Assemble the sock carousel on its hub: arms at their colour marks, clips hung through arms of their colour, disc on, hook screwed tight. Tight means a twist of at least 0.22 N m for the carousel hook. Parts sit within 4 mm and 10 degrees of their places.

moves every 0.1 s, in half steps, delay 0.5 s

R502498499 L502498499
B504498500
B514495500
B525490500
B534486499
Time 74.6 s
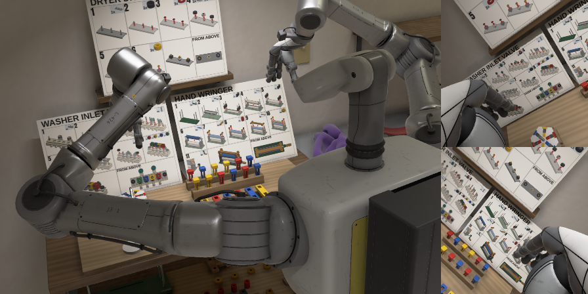C525 R537609580500600499454500589104t509490633i525612635m507613635r489613631e625597571 L435623543500600499543499410104t509510633i525388635m507387635r489387631e410622455

B538485499
R506500501 B535486500
B527489500
B515494500
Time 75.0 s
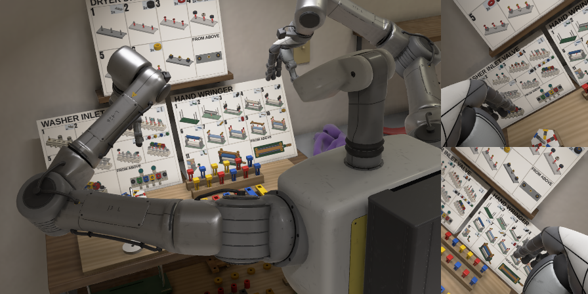C525 R537608583500600500454500589104t509490633i525612635m507613635r489613631e625597574 L435622546500600500543500410104t509510633i525388635m507387635r489387631e409622458

hold
hold
hold
hold
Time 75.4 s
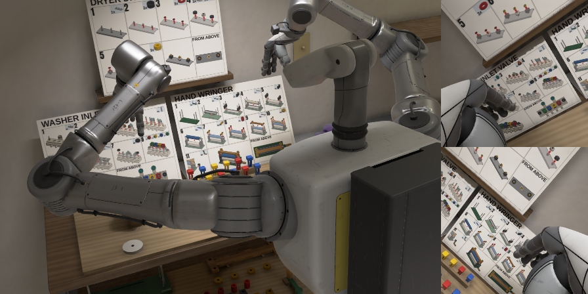C525 R535610602500600498454501589104t509490633i525612635m507613635r489613631e624598590 L433624565500600498543499410104t509510633i525388635m507387635r489387631e408622474

hold
hold
hold
L502496493
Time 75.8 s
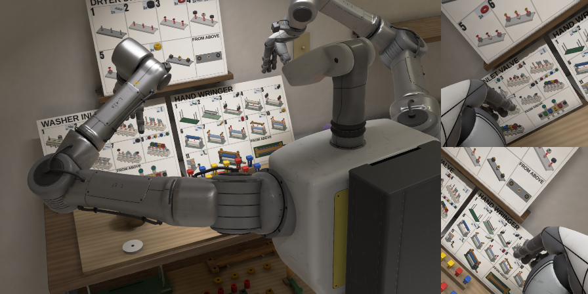C525 R536608601499600500454500589104t509490633i525612635m507613635r489613631e624597593 L434622565500600500543500410104t509510633i525388635m507387635r489387631e407622477

hold
hold
R500504500 L500502500
R502512499e498516501 L502512499e501516504
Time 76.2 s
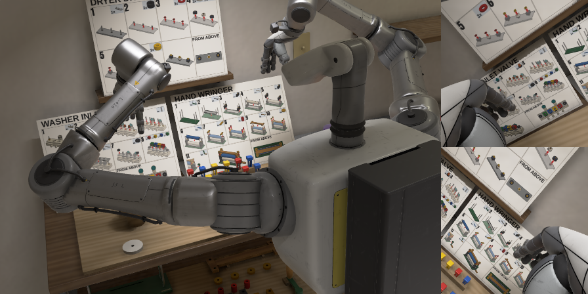C525 R535609603500600499454501589104t509490633i525612635m507613635r489613631e623598594 L433623566500600499543499410104t509510633i525388635m507387635r489387631e407622478

R503526498e498530501 L503526498e501530504
R503538498e498542501 L503538498e501540504
R502548499e498548501 L502548499e501546502
R502550499e498550501 L502550499e500552500
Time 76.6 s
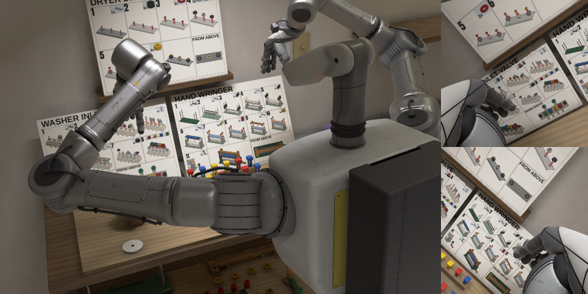C525 R535609603500600499454501589104t509490633i525612635m507613635r489613631e623597594 L433623566500600499543499410104t509510633i525388635m507387635r489387631e407622478

R500544497e498546501 L502544499e501548504
R500538497e497544502 L503538498e501544504
R502534496e497540502 L502536496e501540504
R503532498e498536501 L500532497e501536502
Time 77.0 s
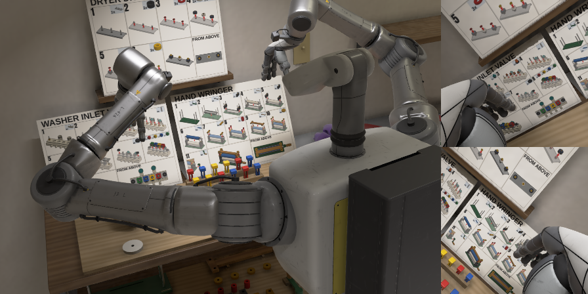C525 R535616603500600499454501589104t509490633i525612635m507613635r489613631e624603594 L433630566500600499543499410104t509510633i525388635m507387635r489387631e407627478

R502532499e498536501 L502530499e500534503
R502532499e497536500 L502530499e501534504
R502536499e497542500 L502536499e501540504
R502542499e496546501 L502542499e501546504
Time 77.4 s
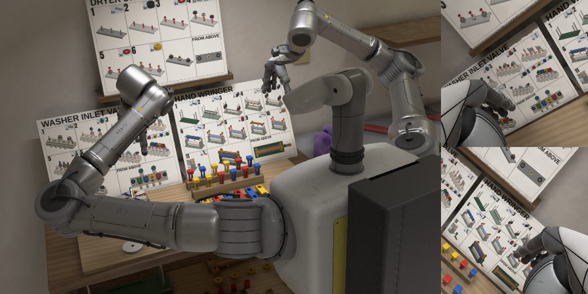C525 R535626603500600499454501589104t509490633i525612635m507613635r489613631e624613594 L433640566500600499543499410104t509510633i525388635m507387635r489387631e407637477

R500542497e497546502 L502542499e501546504
R500536497e498542501 L500538497e500542503
R503530498e496538501 L502530496e501538504
R503522498e494532499 L503520498e503530508
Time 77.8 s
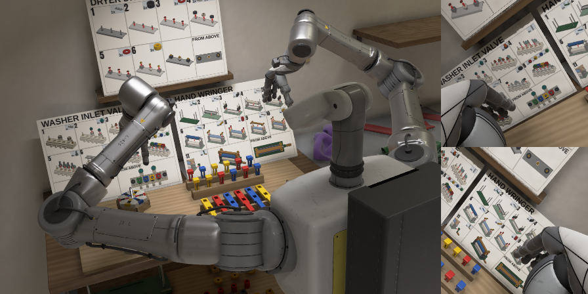C525 R535633603500600499454501589104t509490633i525612635m507613635r489613631e624620594 L433647566500600499543499410104t509510633i525388635m507387635r489387631e407645477

hold
hold
hold
L500500497
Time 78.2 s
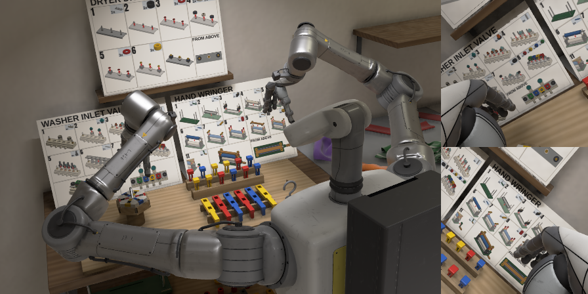C525 R535642603500600499454501589104t509490633i525612635m507613635r489613631e624629594 L433657566500600499543499410104t509510633i525388635m507387635r489387631e407654477

hold
hold
Le495472481
Le494442467
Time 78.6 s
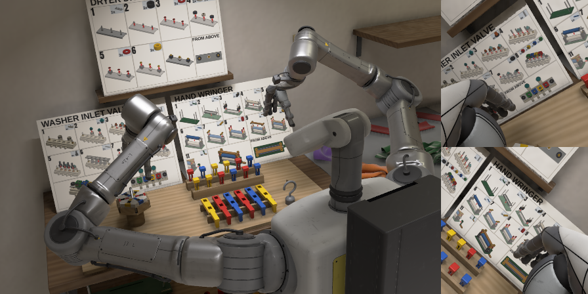C525 R535644603500600499454501589104t509490633i525612635m507613635r489613631e623633593 L433658566500600499543499410104t509510633i525388635m507387635r489387631e408657478

Le496428460
Le500430462
Le504434466
Le507438469
Le510438474
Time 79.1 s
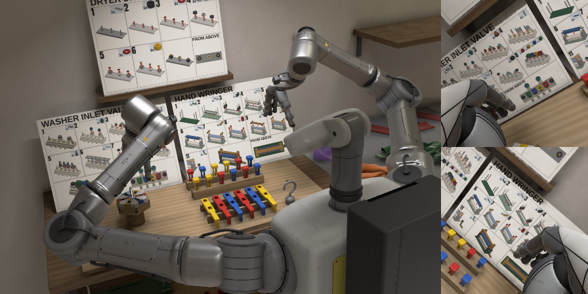C525 R535644603500600499454501589104t509490633i525612635m507613635r489613631e623633593 L433659566500600499543499410104t509510633i525388635m507387635r489387631e407655476

hold
Le503486495
hold
hold
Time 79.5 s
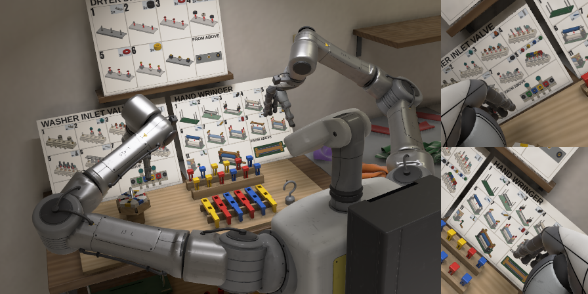C525 R535644602500600499454501589104t509490633i525612635m507613635r489613631e623633593 L433658566500600499543499410104t509510633i525388635m507387635r489387631e407640468

hold
Lm500501500
Li498500500m499513501r500507501
Li495500500m498546486r499535497
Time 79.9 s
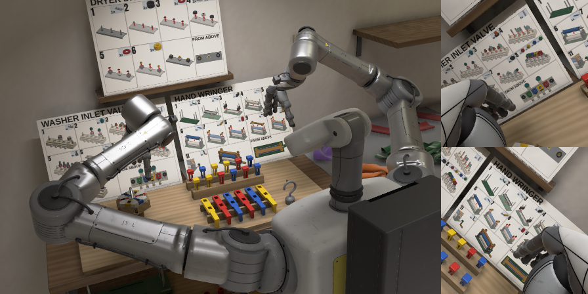C525 R535644602500600499454501589104t509490633i525612635m507613635r489613631e623633593 L433658566500600499543499410104t509510633i525388635m507387635r489387631e408631464

Li493500500m499556464r499564471
Li494500500m501544452r500557450
Lm501518466r500527449
Lr501505474
Lm501502493r502501491
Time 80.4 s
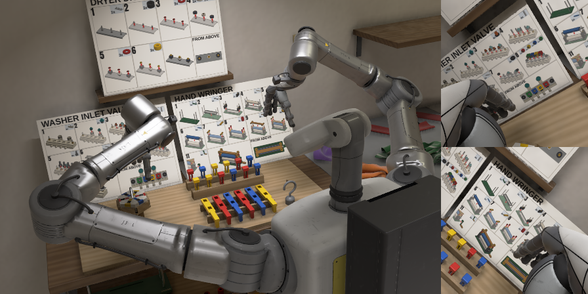C525 R535644602500600499454501589104t509490633i525612635m507613635r489613631e623633593 L433658566500600499543499410104t509510633i524388635m506392636r489389632e408631463

Lm501500495r501500496
hold
hold
hold
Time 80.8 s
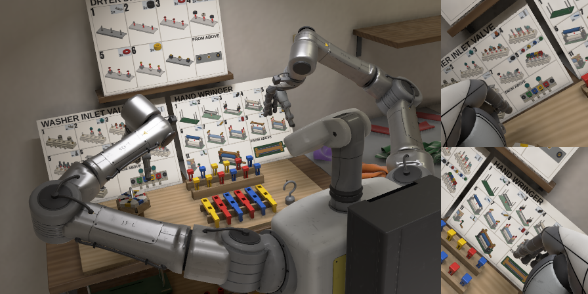C525 R535644602500600499454501589104t509490633i525612635m507613635r489613631e623633593 L433658566500600499543499410074t509510633i517388634m506452588r488457583e408631463

hold
hold
hold
hold
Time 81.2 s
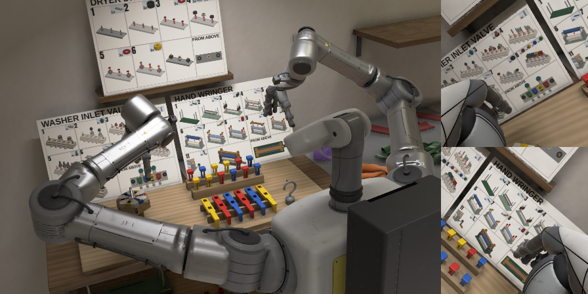C525 R535644602500600499454501589104t509490633i525612635m507613635r489613631e623633593 L433658566500600499543499410074t509510633i517388634m507453580r490457572e408631463

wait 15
Re506486495
Re520460484
Re529444475
Re528440471
Re524442469
Re521444468
Re515446468
Re512446467
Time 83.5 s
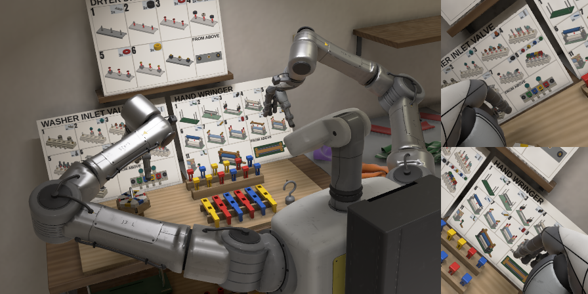C525 R535645603500600499454501589104t509490633i525612635m507613635r489613631e626629592 L433658566500600499543499410074t509510633i517388634m507453580r490457572e408631463

Re510448467
Re507450467
Re503452465
Re500452464
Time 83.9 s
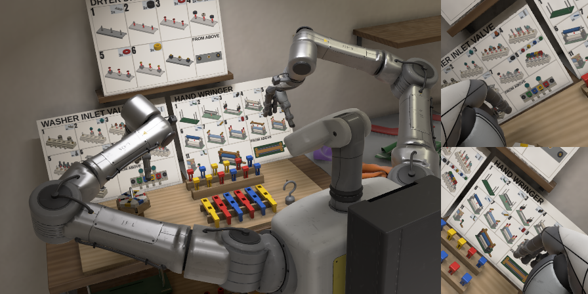C525 R535645602500600499454501589104t509490633i525612635m507613635r489613631e631616585 L433658566500600499543499410074t509510633i517388634m507453580r490457572e408631463

R504496499e501464472 L501500492500508500500t501495501i500508501
R510496500e504486486 L501504482500522500500t501491501i499511501
R520498502e515504496 L497512470500536500500t502489501i500512501
R531500504e523510497 L492520458500550500500t502490500i500510500
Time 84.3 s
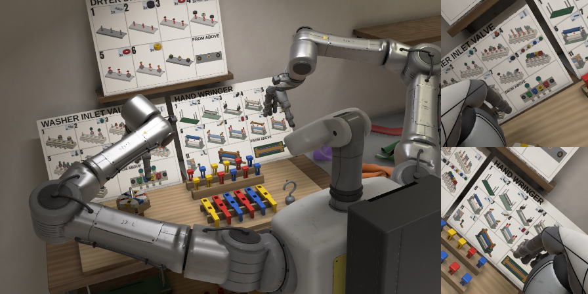C525 R535644602500600499454501589104t509490633i525612635m507613635r489613631e634604577 L433658566500600499543499410074t509510633i517388634m507453580r490457572e408631463

R545500505 L492528451502560499500t501491500i500505500
R559498507 L493532449502564499500t501492500i500504500
R569498510 L493536449500564500500t501497500i500504500
R577500511 L490536449500562500500t500498500
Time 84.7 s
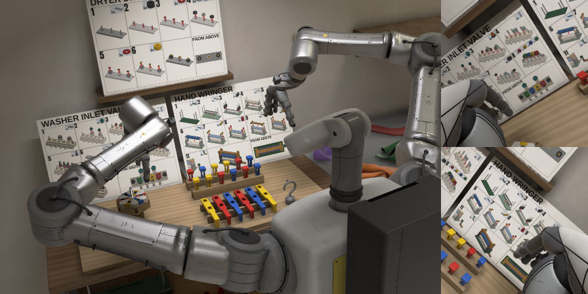C525 R536644603500600499454501589104t509490633i525612635m507613635r489613631e635597571 L433659564500600499536499407064t510505634i516396635m507453580r490457572e408631461

R587502513 L489540450500562497500i500503500r500500499
R595502514 L490542452500564497500t500491500i500509500m500500498r500500497
R602502516e573538463 L490542452499564498500t500500499i500501500m499500500r499500500
R605500517e572538459 L490542452497564500500t500499500i500501500
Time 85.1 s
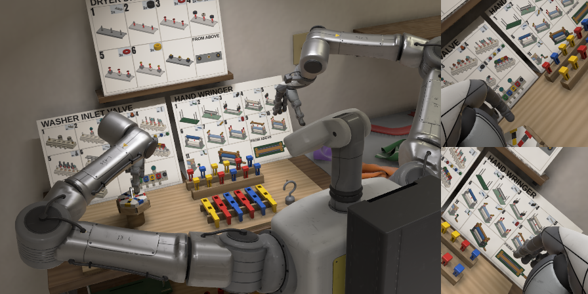C525 R545644604499600499454500589104t509490633i525612635m507613635r489613631e643600569 L431665555499600499495499400048t512492634i516405635m507453580r490457572e406634446

R606498516 L490544449499564498500t500503500i500495500m500500501r500500501
R607498513 L492550448499564498500i500497500
R605496511 L491548453497556500500
R602494514 L493542465497542500500
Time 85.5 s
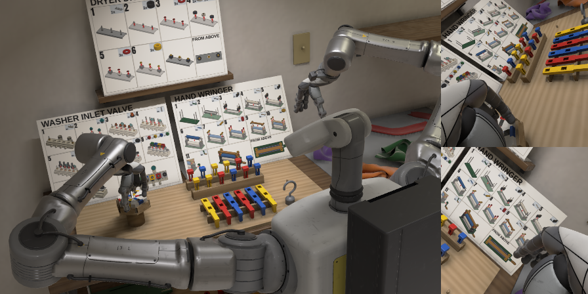C525 R563645607499600499454500589104t509490633i525612635m507613635r489613631e659608564 L429674544499600501451500413041t512489634i516411635m507453580r490457571e407636436

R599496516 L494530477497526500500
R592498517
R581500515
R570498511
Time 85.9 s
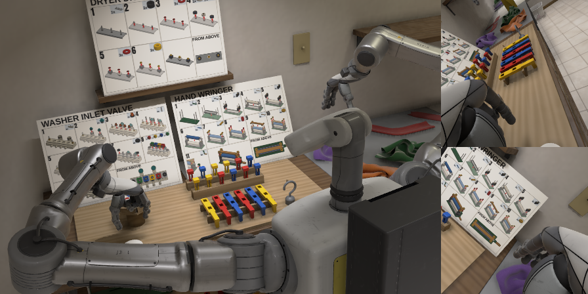C525 R586645610499600499454500589104t509490633i525612635m507613635r489613631e674618554 L427684534499600502417500445042t512489634i516409635m507453580r489457571e406640435

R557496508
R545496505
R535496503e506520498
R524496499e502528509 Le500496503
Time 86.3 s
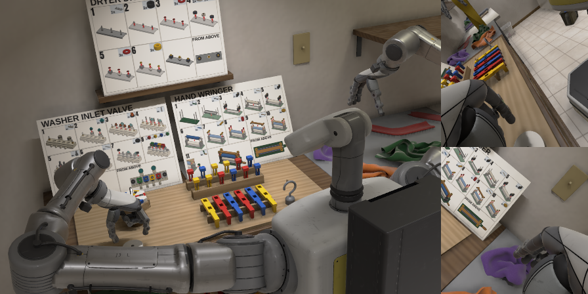C525 R607644614499600499454500589104t509490633i525612635m507613635r489613631e684626545 L426690529500600501407500463042t512489634i516409635m507453580r489457571e406642435

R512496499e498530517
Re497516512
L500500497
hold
